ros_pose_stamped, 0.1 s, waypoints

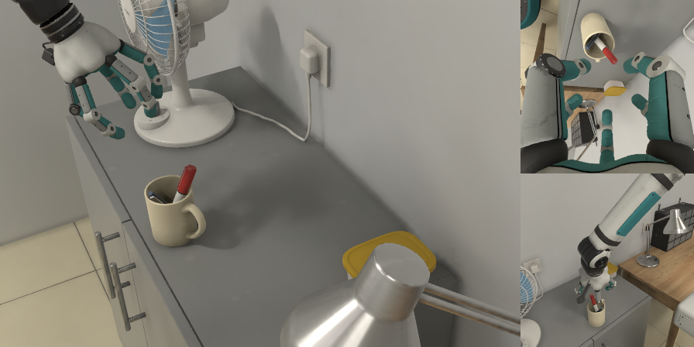R 460 270 246, 39 -27 -88, 79 -40 47, 79, tips 0 -48 147, 45 -15 147, 28 38 147, -28 39 147, -45 -15 147. Camera 236 -695 846, 33 73 -60, 89 -44 -5
pose: {position: {x: 0.4600, y: 0.2702, z: 0.2456}, orientation: {x: 0.830, y: 0.501, z: 0.102, w: 0.223}}
gripper: {position: 0.0792}
thumb: {thumb_x: 0.0000, thumb_y: -0.0476, thumb_z: 0.1467}
index: {index_x: 0.0451, index_y: -0.0148, index_z: 0.1468}
middle: {middle_x: 0.0280, middle_y: 0.0384, middle_z: 0.1469}
ring: {ring_x: -0.0281, ring_y: 0.0386, ring_z: 0.1466}
little: {little_x: -0.0453, little_y: -0.0150, little_z: 0.1469}

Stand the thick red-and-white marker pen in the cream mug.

pose: {position: {x: 0.4577, y: 0.2717, z: 0.2507}, orientation: {x: 0.834, y: 0.502, z: 0.092, w: 0.210}}
gripper: {position: 0.0796}
thumb: {thumb_x: 0.0000, thumb_y: -0.0477, thumb_z: 0.1467}
index: {index_x: 0.0454, index_y: -0.0150, index_z: 0.1467}
middle: {middle_x: 0.0283, middle_y: 0.0384, middle_z: 0.1468}
ring: {ring_x: -0.0283, ring_y: 0.0382, ring_z: 0.1465}
little: {little_x: -0.0456, little_y: -0.0153, little_z: 0.1469}
